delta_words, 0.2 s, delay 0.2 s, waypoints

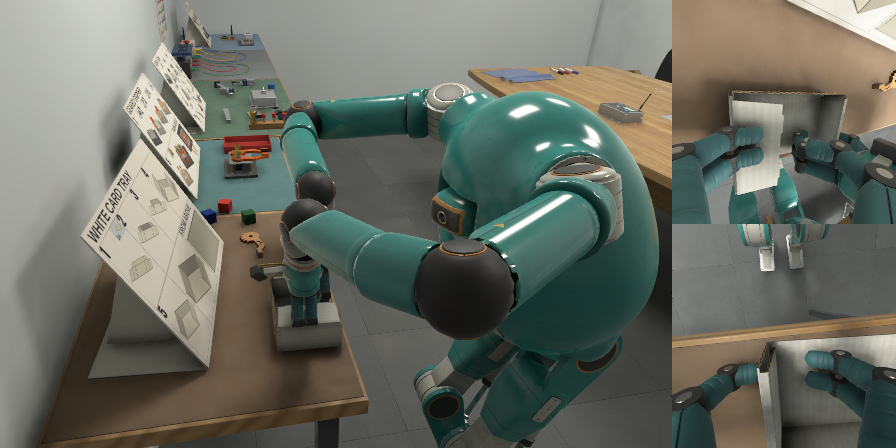R -29 629 862, 0 100 -3, 15 -3 -99, 40, tips 0 -29 130, 12 28 131, -12 28 131. L -54 561 758, -8 90 43, -16 -43 89, 40, tips 0 29 129, 12 -28 130, -12 -27 130. Base. Camera 629, 1 47 88, 100 -2 0

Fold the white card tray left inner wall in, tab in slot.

R down 11 tipaway 2 open 12i500511504m500510505 L up 1 near 5 tipaway 0 close 1t500500500i500499500m500500500 B500500500
